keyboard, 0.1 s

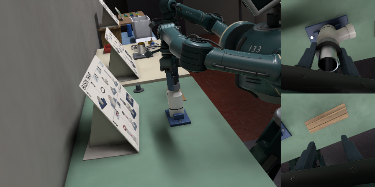R 98 363 1499, 0 100 0, 12 0 99, 56. L 67 427 1231, 0 100 0, 43 0 90, 48. Base. Camera 569, -5 34 94, 99 15 0

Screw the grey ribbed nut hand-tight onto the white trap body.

L> e11 x10
